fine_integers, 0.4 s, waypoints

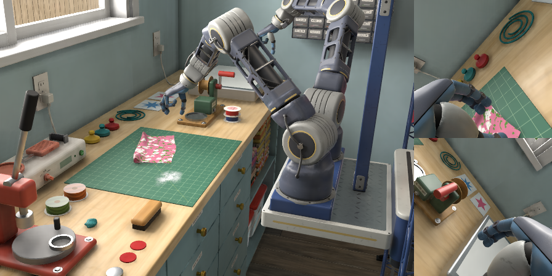R 503 -621 1127, 0 -1 -100, 100 1 0, 60, tips 13 3 104, 20 76 105, 6 75 106, -8 34 55. L 718 -180 978, 0 0 -100, -99 -17 0, 38, tips 13 -15 105, 20 -65 106, 5 -65 106, -8 -33 55. Camera 73 1347 1533, 30 -88 -37, -94 -33 1
50326,-62117,112712,22106,22280,-108,6020,1253,265,10447,1978,7558,10533,562,7532,10551,-840,3399,5545,71761,-17951,97756,-23963,20281,24,3787,1267,-1469,10472,2021,-6541,10570,511,-6492,10554,-811,-3350,5517

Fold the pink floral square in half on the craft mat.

50339,-62118,112701,22104,22283,-115,6008,1263,182,10423,1968,7566,10551,567,7550,10553,-839,3368,5569,76659,-14585,97002,-25044,18883,-42,2755,1315,-2116,10424,1969,-5749,10475,509,-5899,10455,-812,-3349,5527
